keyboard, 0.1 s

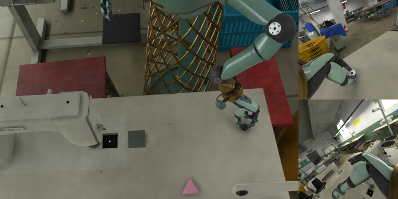R -86 586 605, 46 18 -87, -88 -1 -47, 81, tips 13 -10 103, 18 89 104, 3 89 105. L 248 967 460, -3 91 -41, -100 0 5, 8, tips 13 -24 105, 13 -52 105, 5 -37 56. Camera 983, -5 86 50, 100 6 0

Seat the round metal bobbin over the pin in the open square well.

L> a9 r9 s1 e3 x7 thumb 1 4 1 index -1 -3 1
